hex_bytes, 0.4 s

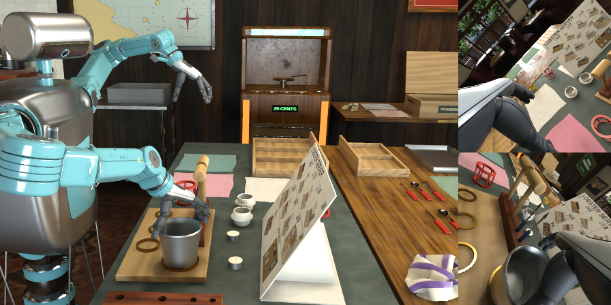R -120 486 972, 0 100 1, 76 0 65, 96, tips 15 -24 116, 21 118 117, 4 118 118. L -131 248 1484, 0 100 0, -99 0 16, 96, tips 15 12 123, 21 -106 124, 4 -106 125. Base. Camera 601, 0 28 96, 100 -1 0

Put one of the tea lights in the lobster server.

7FF8036B8800800800000800800800800800800800800800800800800800800800000800800800800800800800800800800800800
